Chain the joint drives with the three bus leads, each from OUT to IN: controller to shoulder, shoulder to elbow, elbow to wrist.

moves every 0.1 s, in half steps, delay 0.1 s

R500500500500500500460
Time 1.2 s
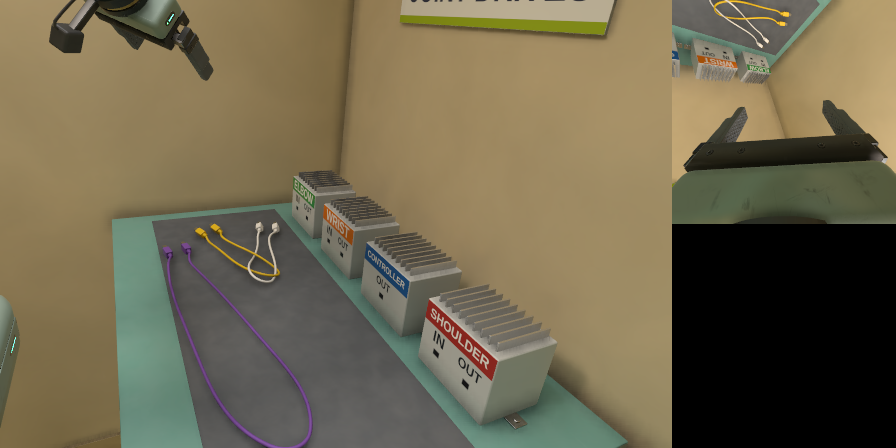C524 R444516423512559580409474532110e372466315

R503512505500498498460
R510532514499496496460
R515550522494490487460
R518562527492480475462
R520564527487470462500
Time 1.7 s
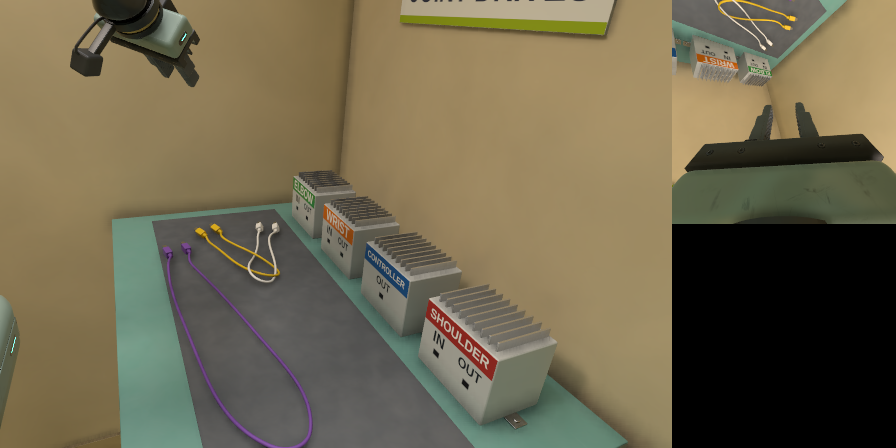C524 R447524426511560579405482527023e376465318

R519560525484462455500
R515552522485458451500
R515548520485456451500
R514544518482454453500
R512542518482452453500
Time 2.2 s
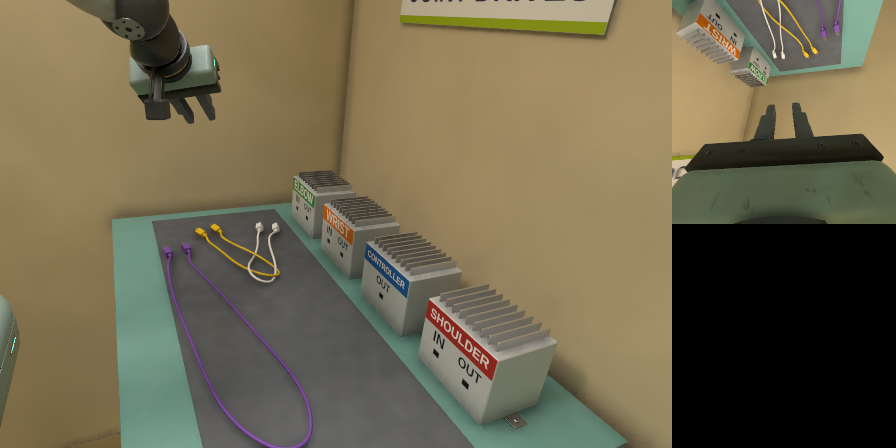C524 R452539433510567573404526489023e387463330

R512540518484452453500
R512540518486452456500
R514542518486452458500
R514542516484450457500
R512542518484448457500
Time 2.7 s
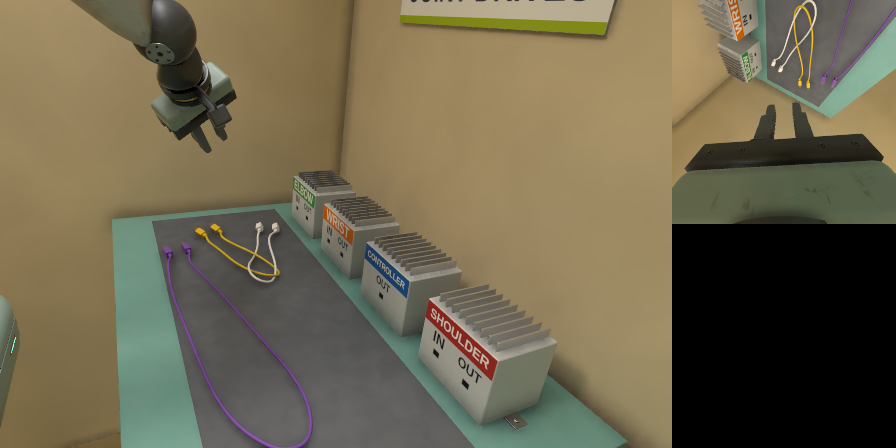C524 R455551438507575566438555444023e394463342

R512540518486448460500
R512542518485446462500
R512542518487446462500
R512542516487446464500
R512542516487444464500
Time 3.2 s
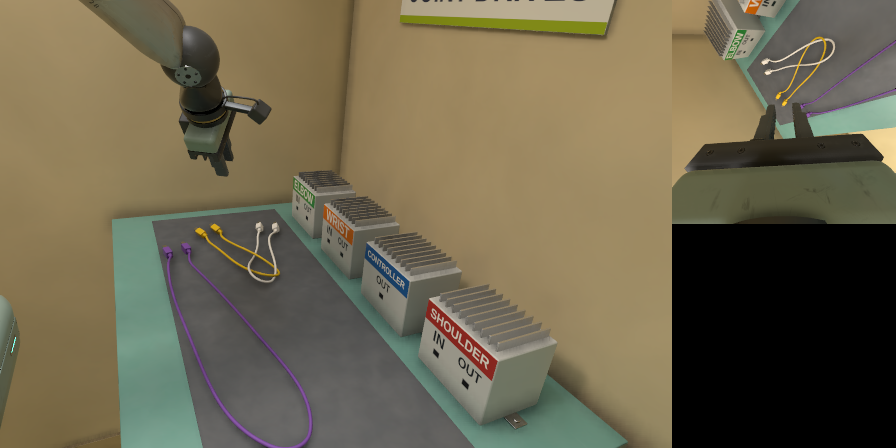C524 R458562442505581558497558419023e401465354

R512542518487444466500
R512542518487444466500
R512542518486442468500
R512540518488440470500
R512542516488440470500e522520542
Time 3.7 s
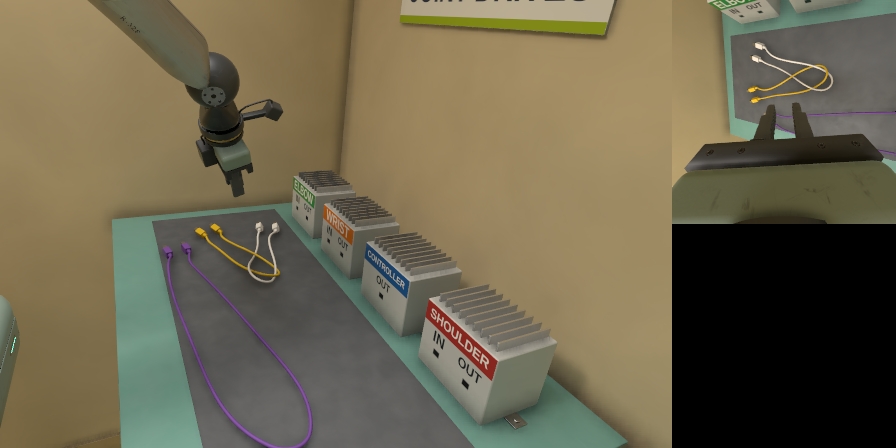C524 R462574447503587548557538427023e408469365

R510542516488440470500
R509544520490440472500
R514548518490440474500
R513552520489442476500
R513556524491446479500
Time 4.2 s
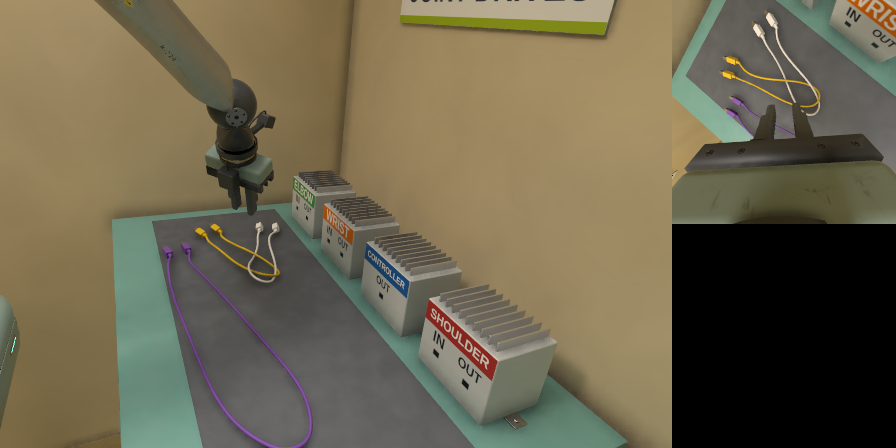C524 R465586452501592539595512470023e416475376

R515560524494456485500
R513560522495468489500
R509556520497482493500
R505550519499492496500
R506540513
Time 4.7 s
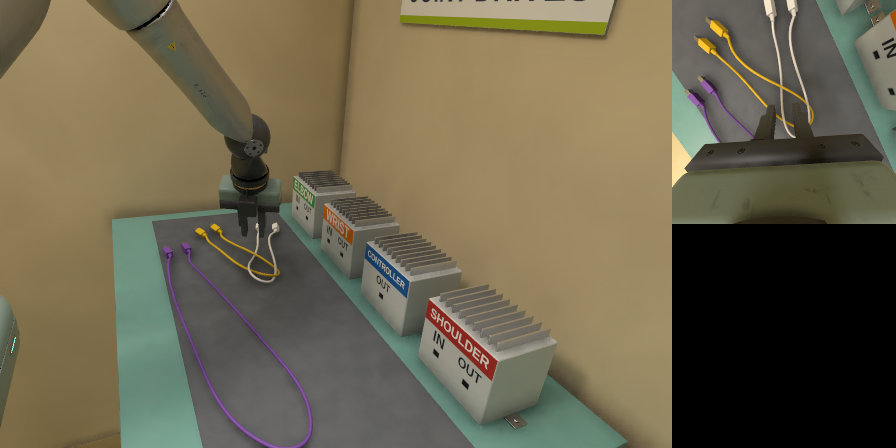C524 R468602458499594534600500501023e426485386

R503528508500500500500
R501516504
hold
R500500500
hold
hold
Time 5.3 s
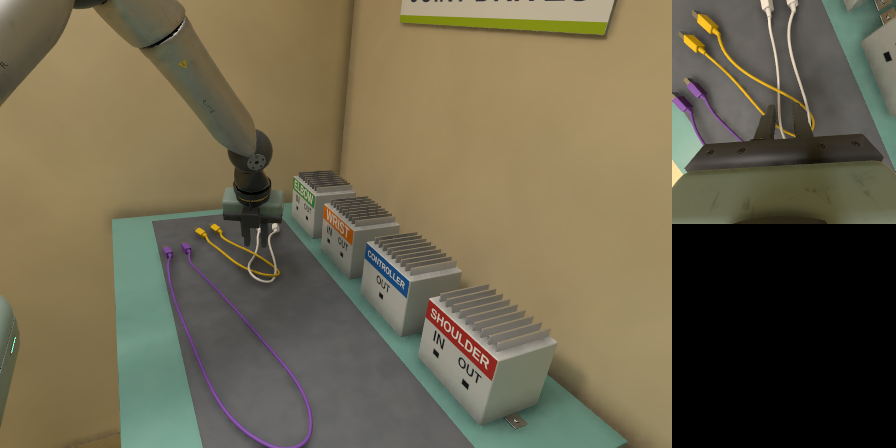C524 R469608460499594534600500502023e429489390

R492516501500500500494
R488532502
R488540502
R492540501e512520516
R494536501e510518514
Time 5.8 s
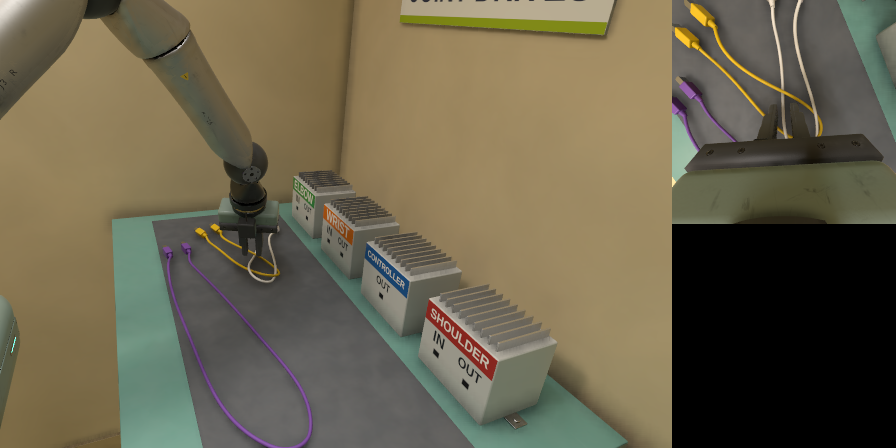C524 R467614460499594534600500502017e430491392

R496526501e509514507
R500512500e506508503
Re502502500
hold
R500500500500500500482
hold
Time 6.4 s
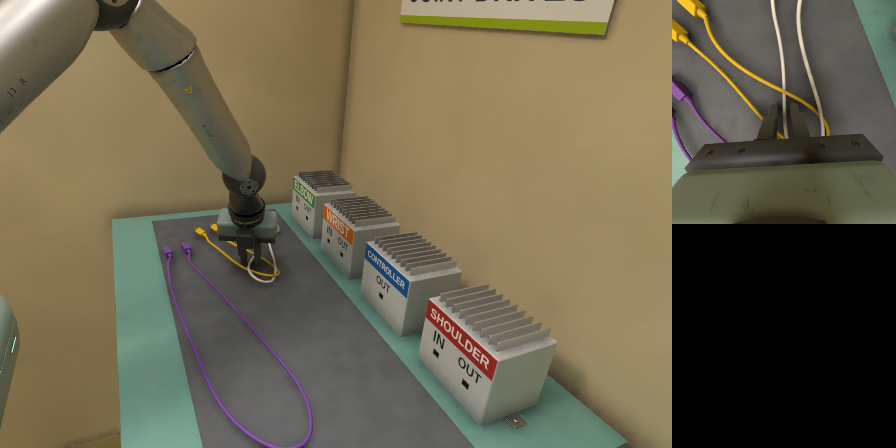C524 R466619460499594534600500502017e432494394

hold
hold
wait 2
R500498500
R500488500
R500474500
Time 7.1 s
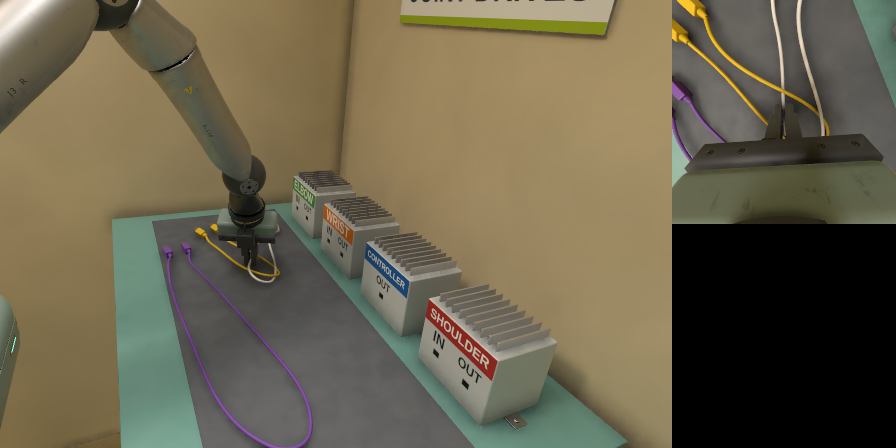C524 R466619461499594534600500502004e432494393

R500454502
R499436504
R501416506502500500500
R501400510
R500394512504502501500e457460474
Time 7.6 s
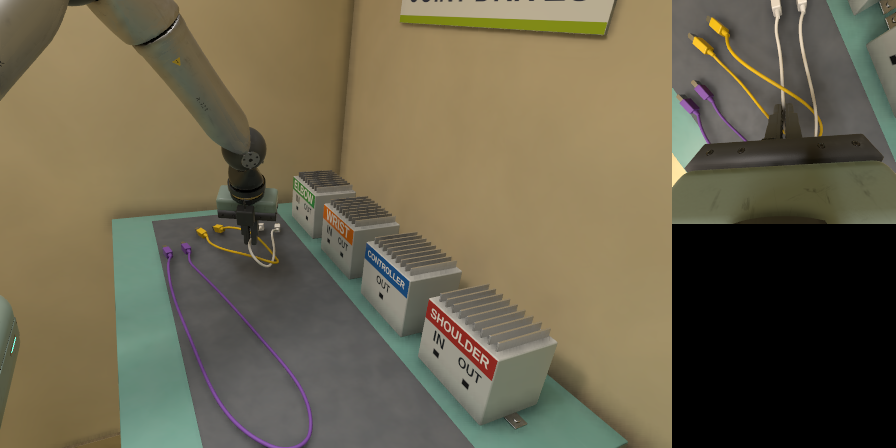C524 R466604461500594535600500502004e426487389

R500394516506504501500
R502396514506504501500
R505394511504502501500
R503394507504502501500
R502394502506504501500
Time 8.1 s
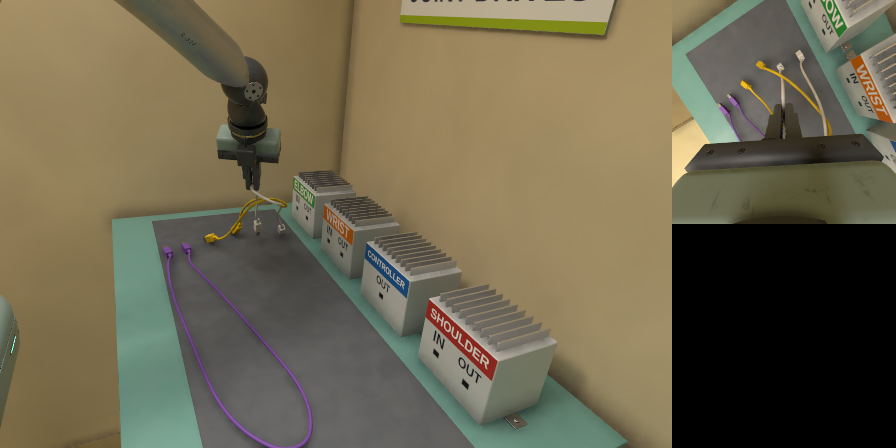C524 R467575465500592539600500499004e416477381

R504398499506504499500
R505404495
R505426497502500500500
R503446496
R500474498
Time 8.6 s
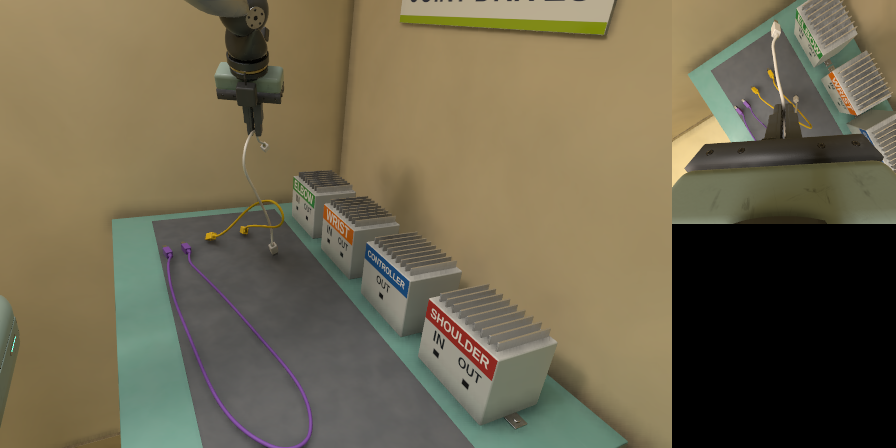C524 R468549464501591542600500497004e411472372

R500492500
hold
hold
hold
hold
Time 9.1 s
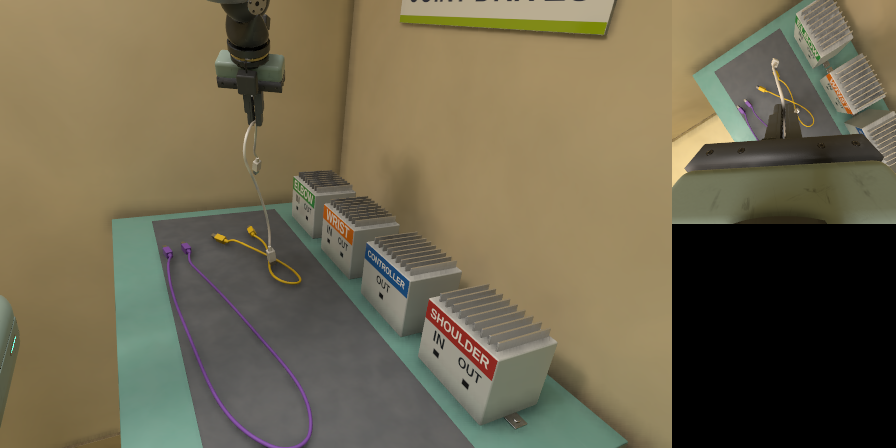C524 R468545464501591542600500497004e411471372

hold
hold
hold
hold
hold
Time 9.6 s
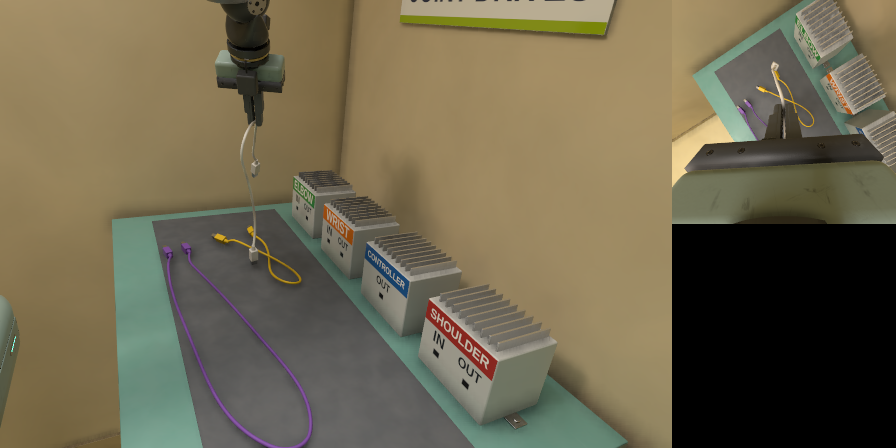C524 R468546464501591542600500497004e411471372

hold
hold
hold
hold
hold
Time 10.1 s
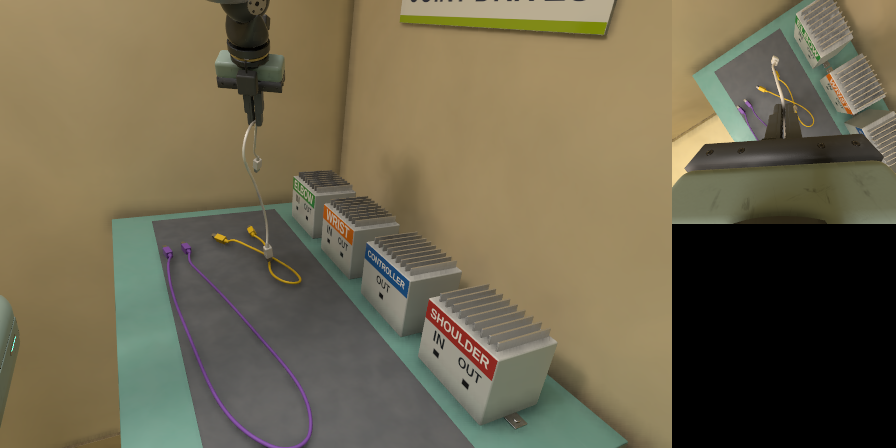C524 R468546464501591542600500497004e411471372

hold
hold
hold
hold
hold
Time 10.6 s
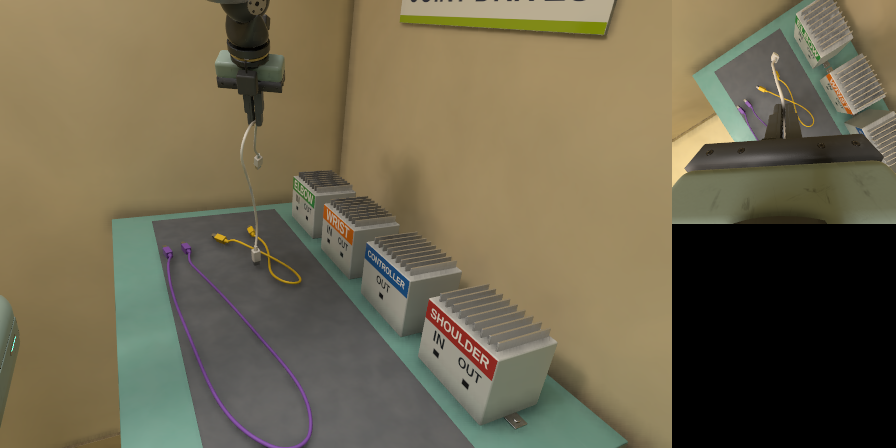C524 R468546464501591542600500497004e411471372

hold
hold
hold
hold
hold
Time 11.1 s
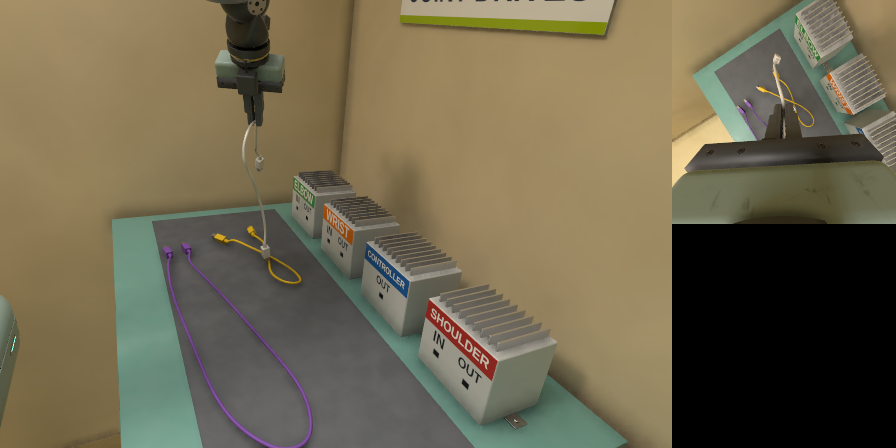C524 R468546464501591542600500497004e411471372

hold
hold
hold
hold
hold
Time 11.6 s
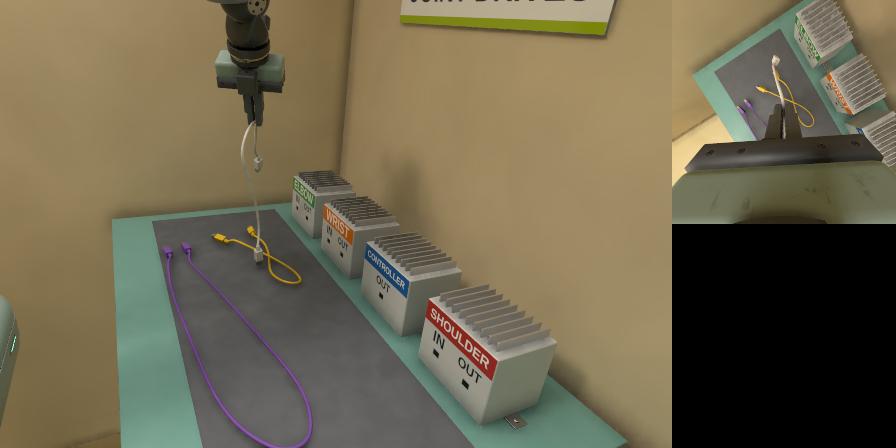C524 R468546464501591542600500497004e411471372

hold
hold
hold
hold
hold
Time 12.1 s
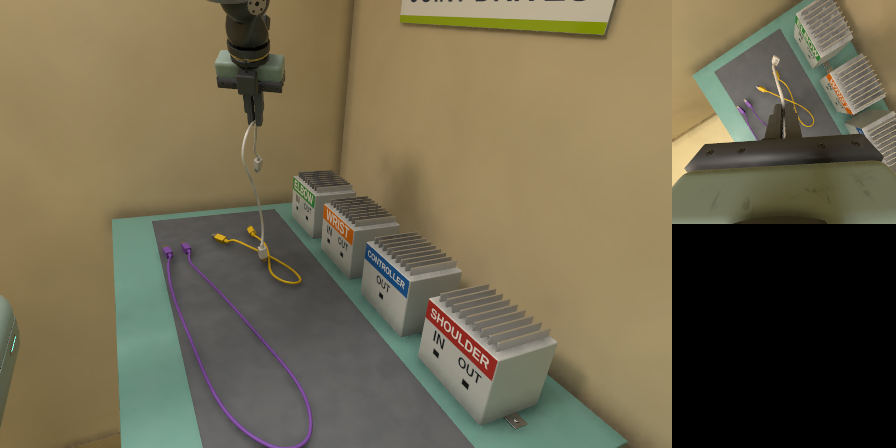C524 R468546464501591542600500497004e411471372

hold
hold
hold
hold
hold
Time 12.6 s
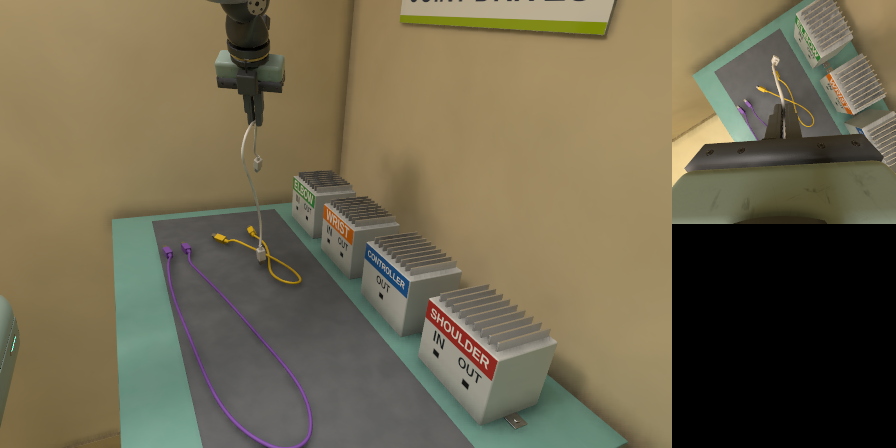C524 R468546464501591542600500497004e411471372

hold
hold
hold
hold
hold
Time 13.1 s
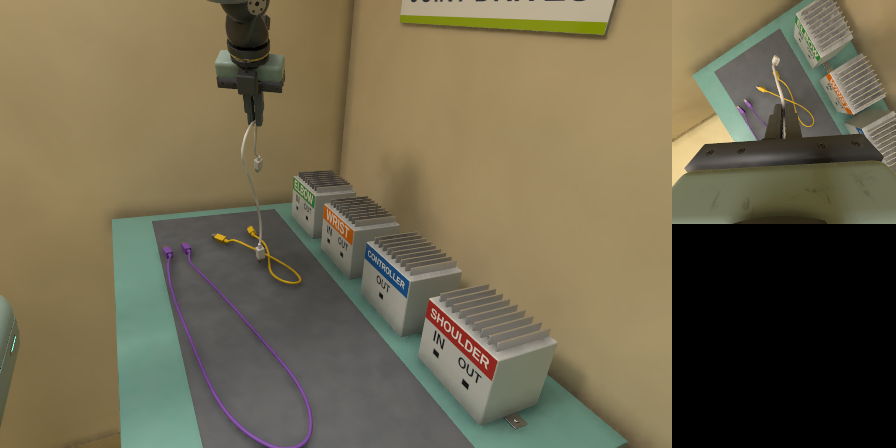C524 R468546464501591542600500497004e411471372

hold
hold
hold
hold
hold
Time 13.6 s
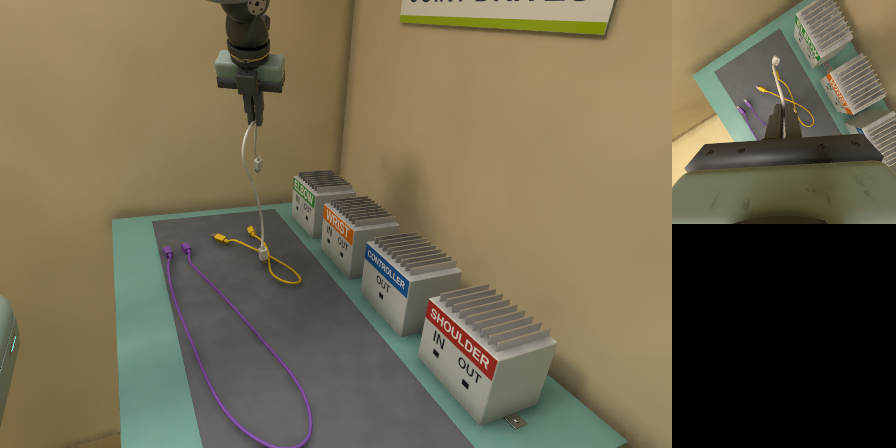C524 R468546464501591542600500497004e411471372

hold
hold
hold
hold
hold
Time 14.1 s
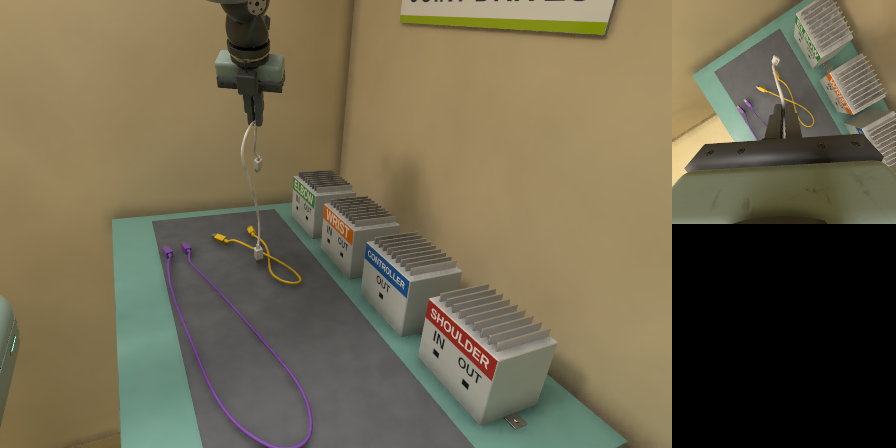C524 R468546464501591542600500497004e411471372

hold
hold
hold
hold
hold
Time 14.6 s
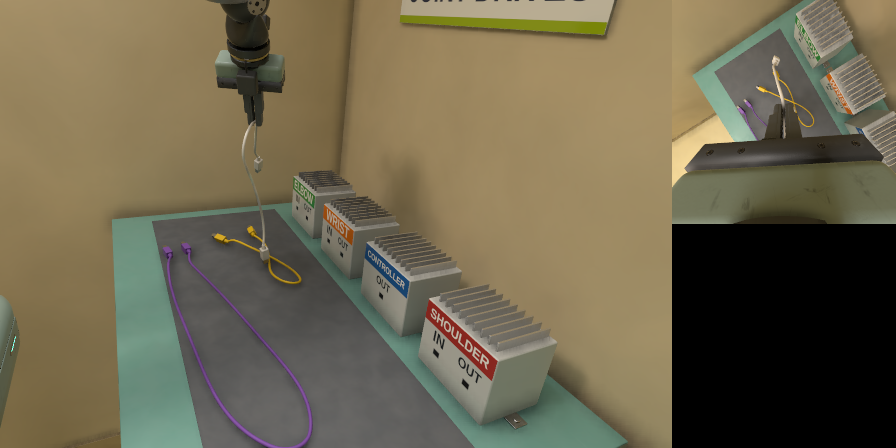C524 R468546464501591542600500497004e411471372

hold
hold
hold
hold
hold
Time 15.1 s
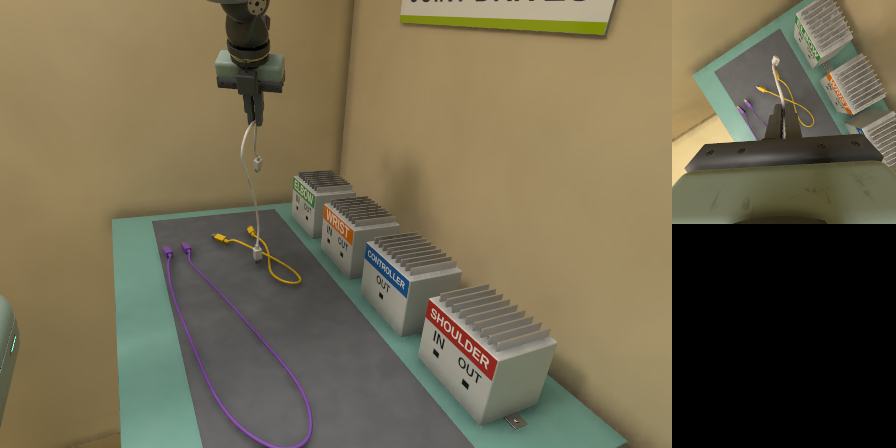C524 R468546464501591542600500497004e411471372

hold
hold
hold
hold
hold
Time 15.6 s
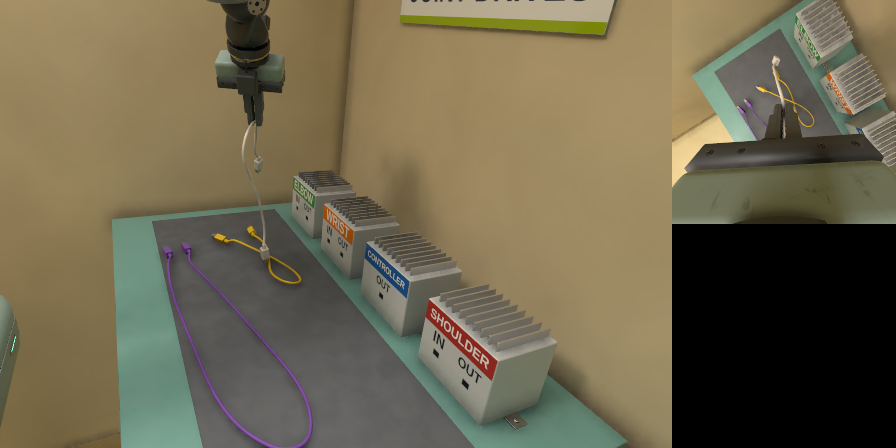C524 R468546464501591542600500497004e411471372

hold
hold
hold
hold
hold
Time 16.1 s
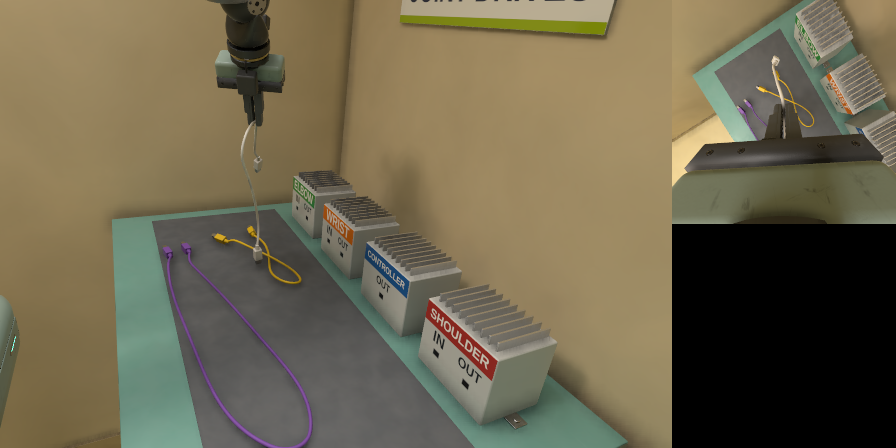C524 R468546464501591542600500497004e411471372

hold
hold
hold
hold
hold
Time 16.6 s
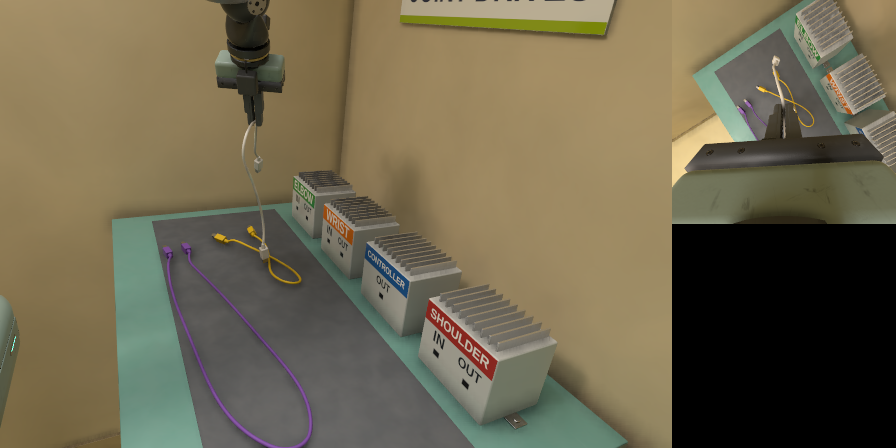C524 R468546464501591542600500497004e411471372

hold
hold
hold
hold
hold
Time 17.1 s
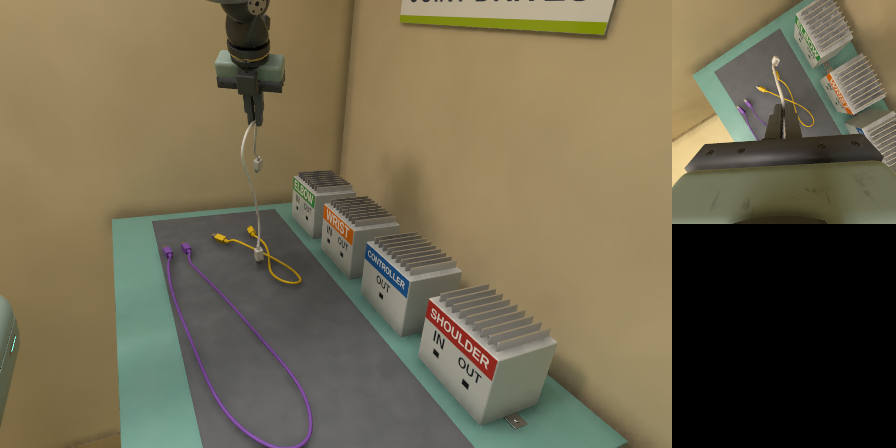C524 R468546464501591542600500497004e411471372

hold
hold
hold
hold
hold
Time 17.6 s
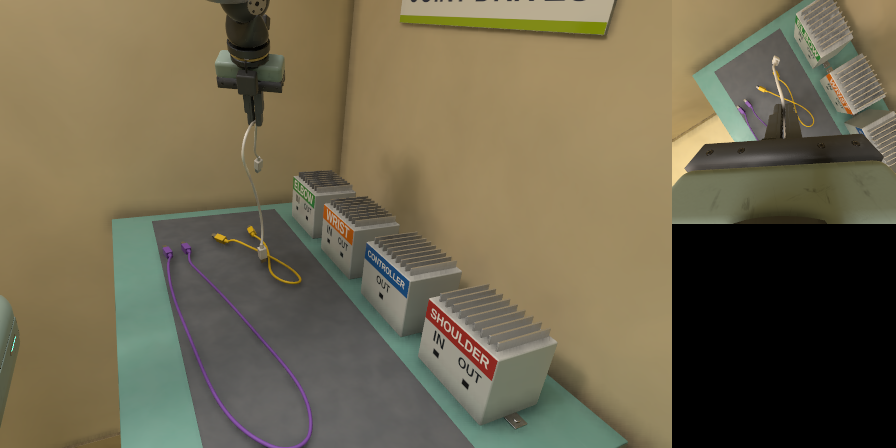C524 R468546464501591542600500497004e411471372

hold
hold
hold
hold
hold
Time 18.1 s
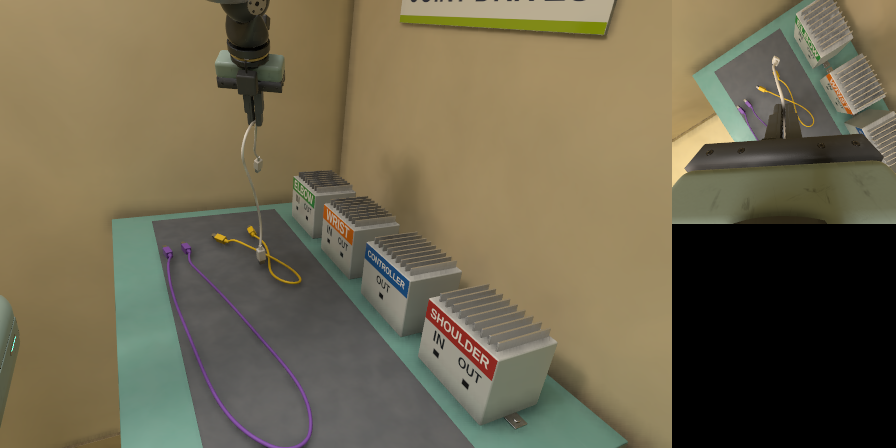C524 R468546464501591542600500497004e411471372

hold
hold
hold
hold
hold
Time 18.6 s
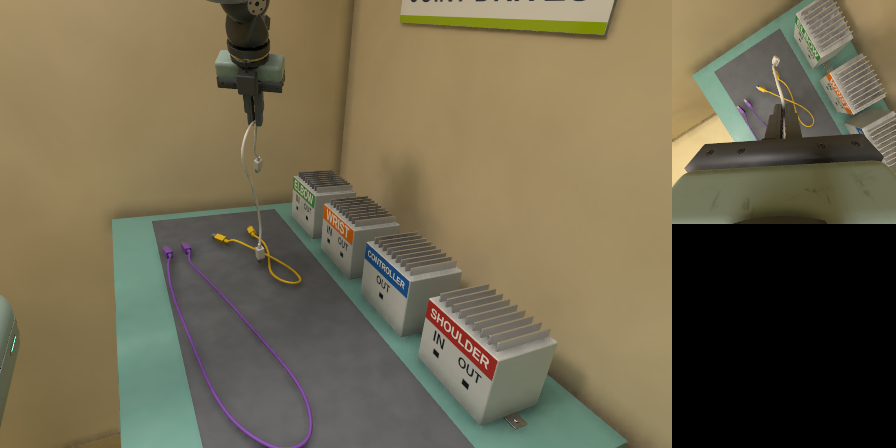C524 R468546464501591542600500497004e411471372

hold
hold
hold
hold
hold
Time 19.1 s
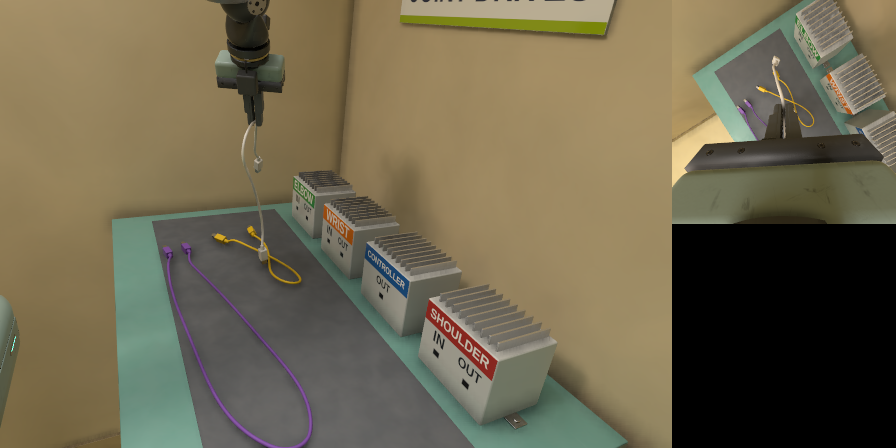C524 R468546464501591542600500497004e411471372

hold
hold
hold
hold
hold
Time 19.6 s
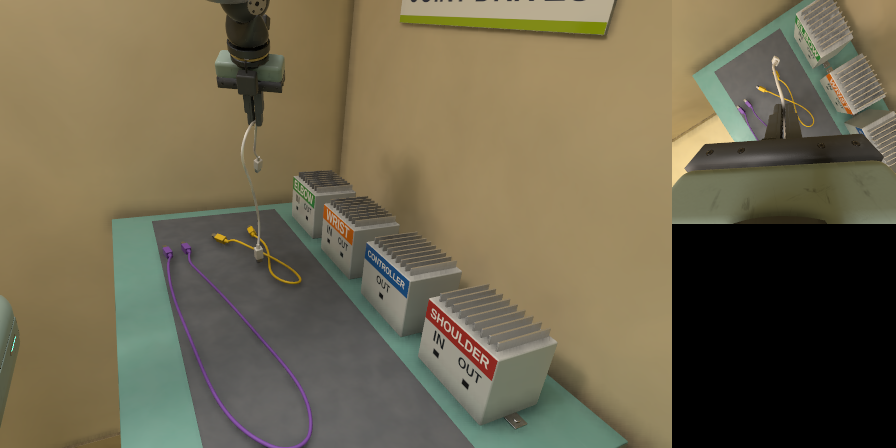C524 R468546464501591542600500497004e411471372

hold
hold
hold
hold
hold
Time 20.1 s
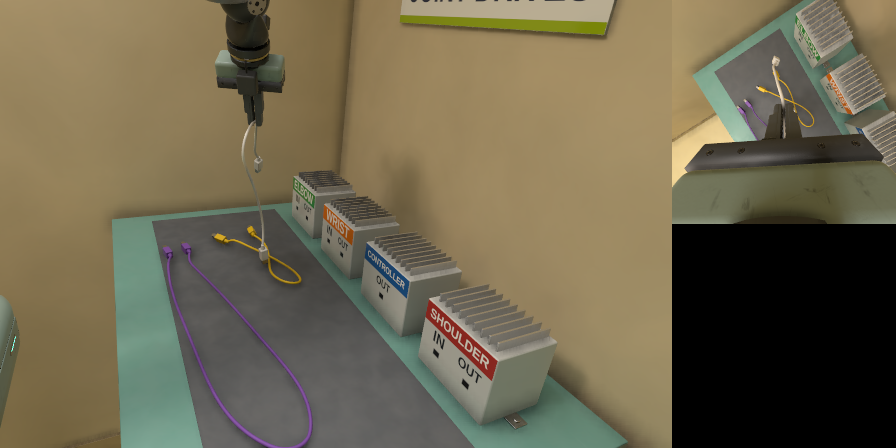C524 R468546464501591542600500497004e411471372

hold
hold
hold
hold
hold
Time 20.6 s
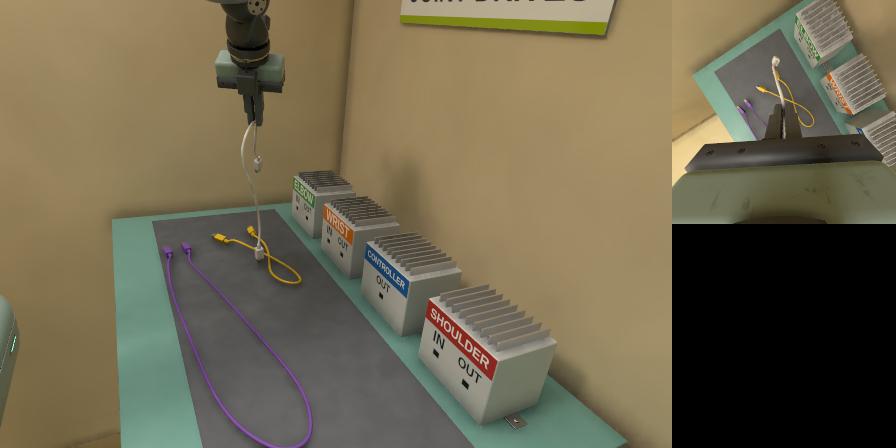C524 R468546464501591542600500497004e411471372

R508494483
R519488462
R533482438
R543482423500498500500
R549486414498496500500
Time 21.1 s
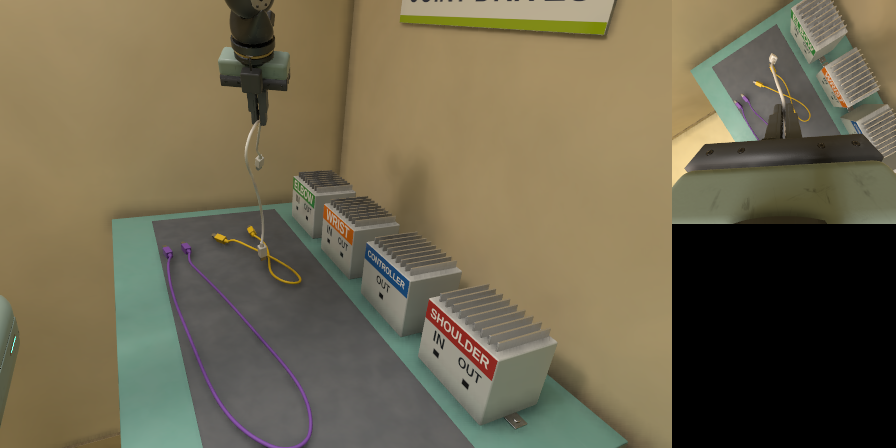C524 R472543456501591542600500497004e411470367

R551494408498494500500
R551502408498492502500
R554508407498492502500
R551518410498490500500e514502490
R549526412498490500500
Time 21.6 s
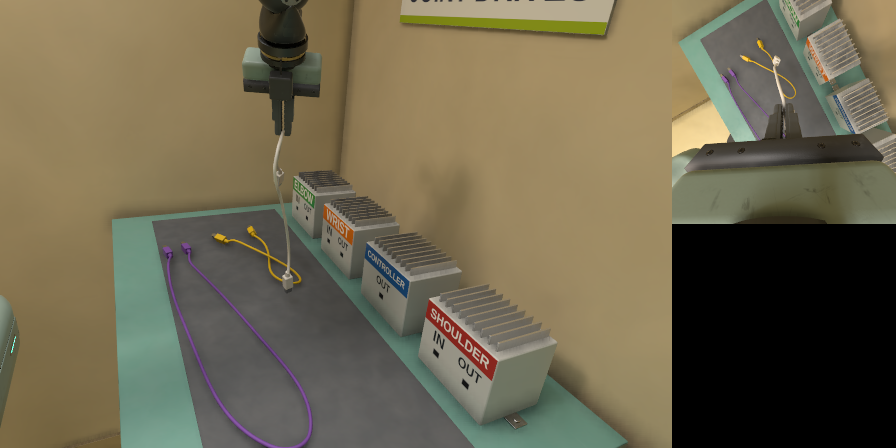C524 R486542431498591541600500503004e413468359

R549536414496490499500
R551544414496490499500
R548552420496490499500
R545558424498490500500
R543564425498490500500
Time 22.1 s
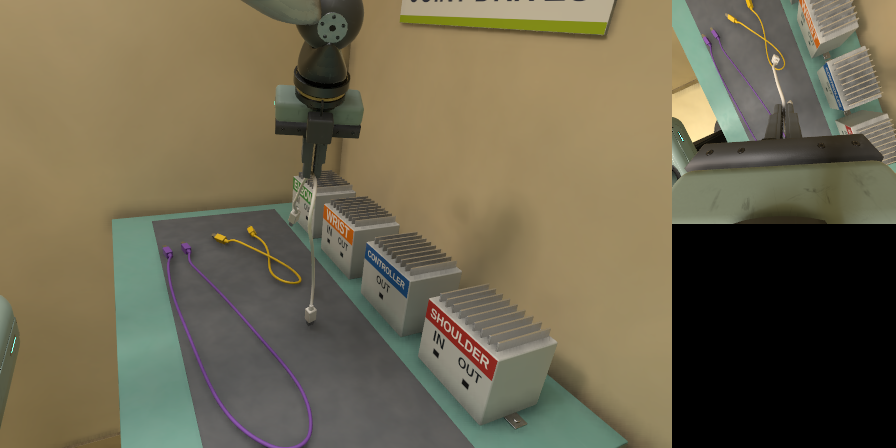C524 R498553407495592539599500513004e420470357

R543568427496490497500
R542570431496490497500
R540572433498490500500
R538574435498490500500
R535576438498490500500
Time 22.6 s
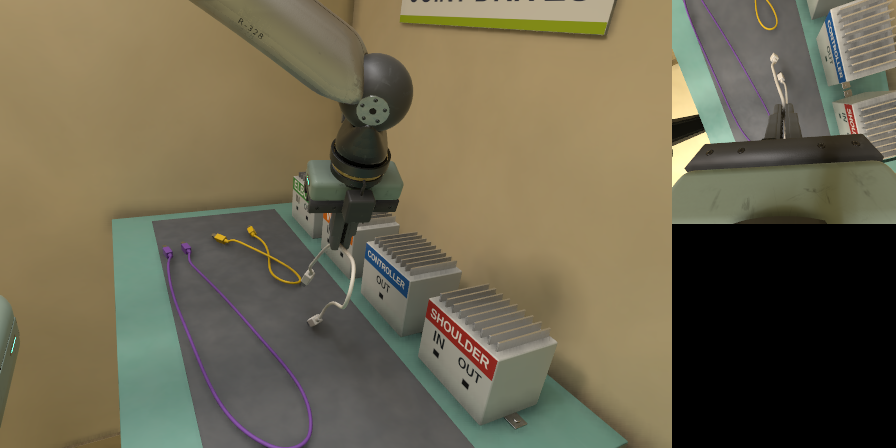C524 R510572387491593536597500523004e435476356

R533580440498490498500e557538498
R533582440498492498500
R530582444498492500500
R530584446498494500500
R528588447498496498500
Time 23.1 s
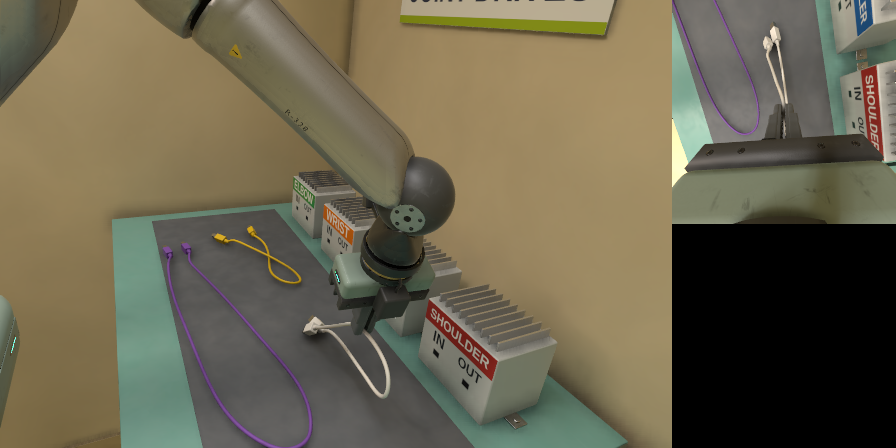C524 R519594370488594533595500532004e451487354

R525584451
R520570460
R516556472e531538492
R511540481
R506526487500498500520
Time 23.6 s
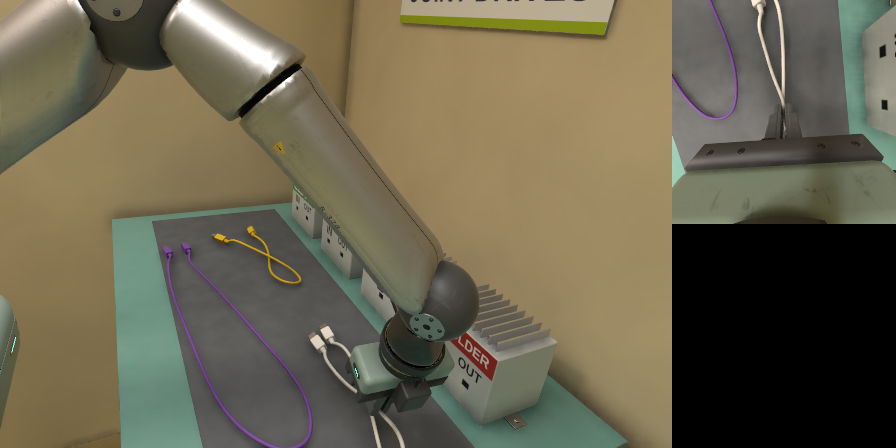C524 R525614359489594533594500534004e464500349

R501512492
R500504498
hold
R500498500
R500488500
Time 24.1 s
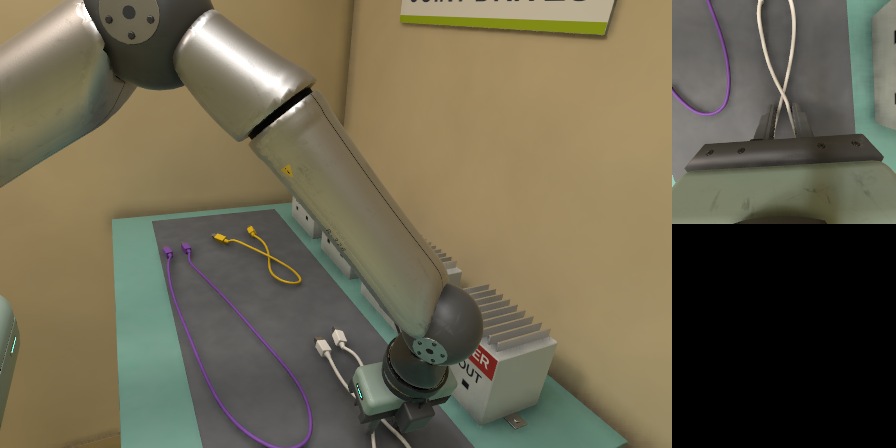C524 R525618357488594533594500535024e466503348

R500476500
R497458506500500500503
R494444515
R490444525
R488454531
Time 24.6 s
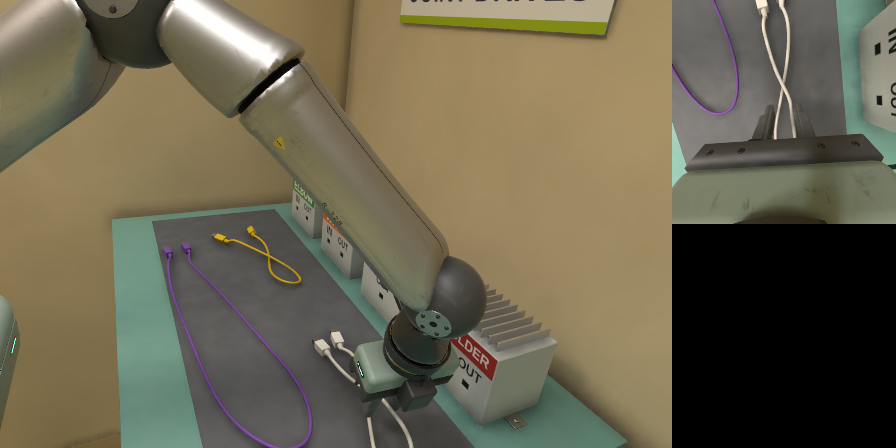C524 R525609358488594533594500534027e462498349

R493474521
hold
hold
hold
R496492516
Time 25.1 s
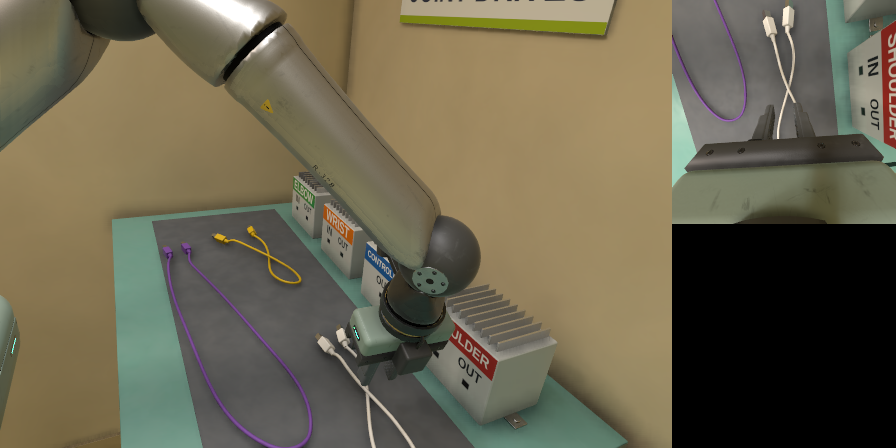C524 R523603363488594532594500535027e458494350

R493486533500502502500
R488488553502504512500e500506526
R487496563507508523500e514522526
R486500567511512534500e530538518
R486500569514516540500
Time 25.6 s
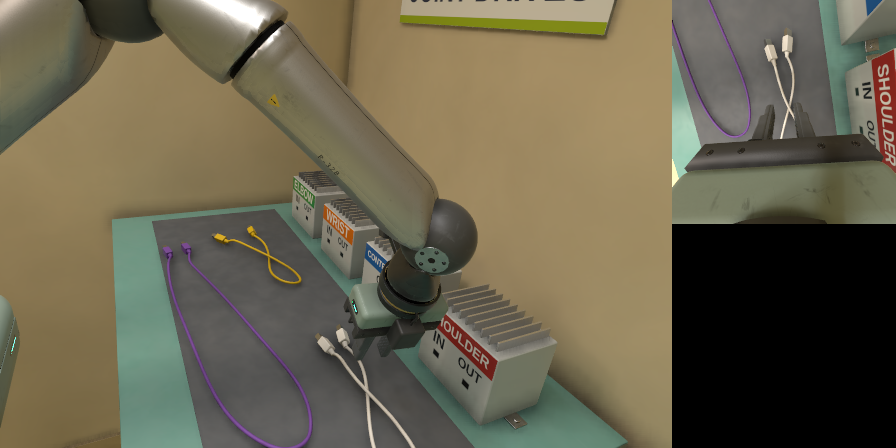C524 R521601373481592535595508531027e458495355

R486506569516518545500
R486508567516520543500
R488510555513518534500
R490514545510514526500
R493518537508510515500
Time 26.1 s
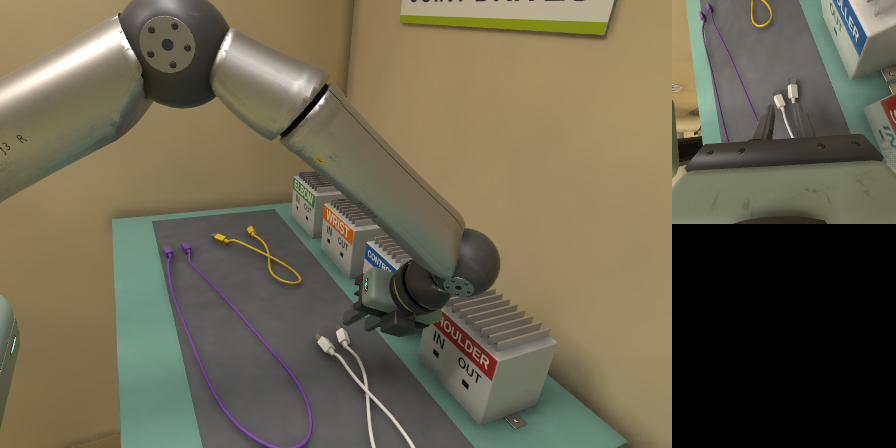C524 R518602391457574552590539519027e468509356

R494520531505506509500
R495516523
R498514514
R499508506
R500504502
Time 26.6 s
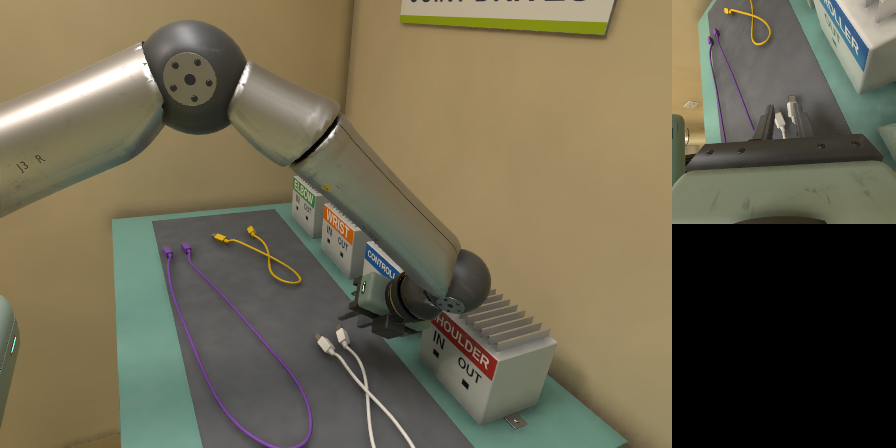C524 R516607399454568557587546516027e471514358

hold
hold
hold
R498516500498498500493
R498534502
R499536504498498498500
